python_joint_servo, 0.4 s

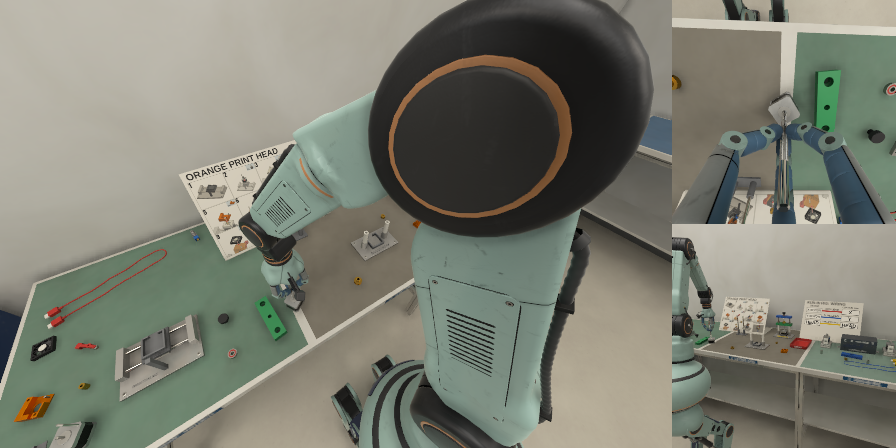R joints -21 8 124 -6 39 -37, 336 134 103, 0 0 -100, 47 88 0, 3, tips 0 -11 147, 9 6 147, -7 4 147. Torso joints 255. Base. Head -31 48. Camera 41 170 652, 57 -34 -74, -52 -86 0
arm.servo_j([-0.373, 0.137, 2.172, -0.097, 0.687, -0.639])
arm.gripper.move(0.003)
arm.move_thumb(0.000, -0.011, 0.147)
arm.move_index(0.009, 0.006, 0.147)
arm.move_middle(-0.007, 0.004, 0.147)
torso.move(0.255)
base.move(0.000, 0.000, 0.000)
head.move(-0.541, 0.838)

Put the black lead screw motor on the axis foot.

arm.servo_j([-0.374, 0.100, 2.160, -0.092, 0.736, -0.643])
arm.gripper.move(0.000)
arm.move_thumb(0.000, -0.001, 0.142)
arm.move_index(-0.005, -0.002, 0.139)
arm.move_middle(0.004, -0.002, 0.139)
